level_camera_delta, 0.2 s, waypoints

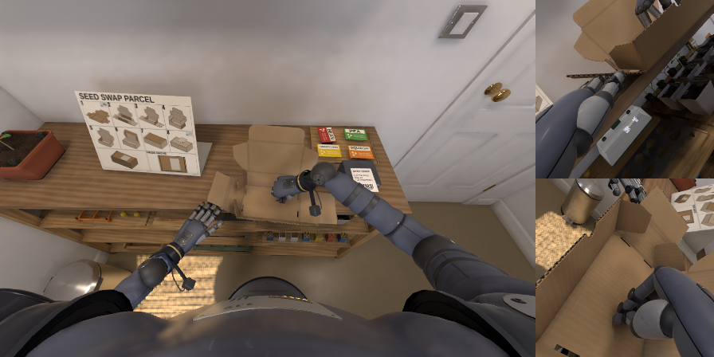R 54 630 330, 0 99 12, -99 -1 11, 0, tips 12 53 121, 20 41 121, 2 51 124, -13 50 122, -28 53 110. L -207 676 236, 23 85 48, -45 53 -72, 29, tips 55 -104 74, 27 -143 97, 4 -153 102, -18 -145 97, -40 -123 85. Base. Head 0 56. Camera 1465, 0 83 56, 100 0 0

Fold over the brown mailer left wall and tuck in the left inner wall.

R503512498498500499500t508528482i499489493m503489495r500500500l500500500 L497497504499503500501t500500500i500499499m500500501r500500500l500500500 B500500500
